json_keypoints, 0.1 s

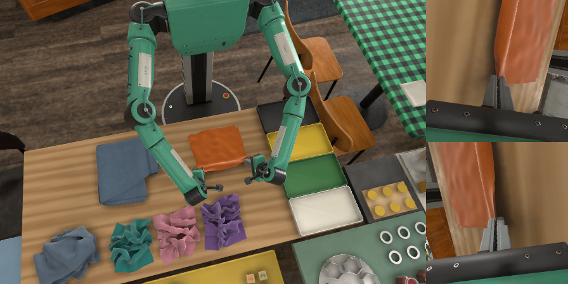R 630 -145 27, -63 27 -73, 76 0 -65, 3. L 631 71 29, -63 -26 -74, -76 0 65, 3. Base. Camera 1034 -239 1293, -39 13 -91, 25 97 3
{"right": {"points": [705.3, -177.3, 114.7, 621.6, -145.3, 34.0, 638.8, -145.4, 19.4]}, "left": {"points": [706.2, 101.9, 117.6, 622.3, 71.2, 36.7, 639.5, 71.1, 22.1]}, "base": [0.0, 0.0, 0.000]}

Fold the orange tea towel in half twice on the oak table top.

{"right": {"points": [714.0, -179.2, 109.9, 626.6, -147.6, 33.1, 643.7, -147.7, 17.2]}, "left": {"points": [714.9, 104.1, 113.7, 627.4, 73.5, 36.6, 644.5, 73.4, 20.7]}, "base": [-0.1, 0.0, 0.000]}
